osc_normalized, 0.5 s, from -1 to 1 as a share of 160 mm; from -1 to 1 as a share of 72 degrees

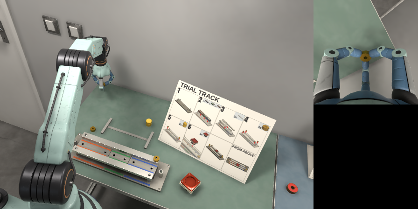R 630 190 68, 0 0 -100, 92 38 0, 19, tips 0 -19 132, 15 8 132, -15 8 132. Base. Camera -270 -376 1011, 67 20 -71, 34 -94 6

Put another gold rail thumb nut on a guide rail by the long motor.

[-0.201, -0.049, 0.131, 0.003, 0.000, 0.264, 0.94, 0.000, 0.000, 0.000, 0.000, 0.000, 0.000, 0.000, 0.000, 0.000, 0.000, 0.000, 0.000]
